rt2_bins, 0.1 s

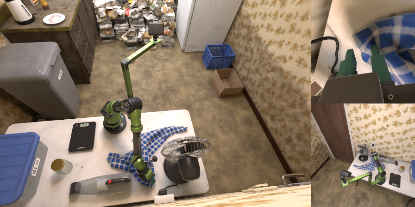R 468 -134 771, 50 -5 -86, -86 2 -50, 27. Camera 534 -223 1819, -32 44 -84, 78 62 3

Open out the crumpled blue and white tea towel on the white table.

0 128 128 128 128 128 128 170
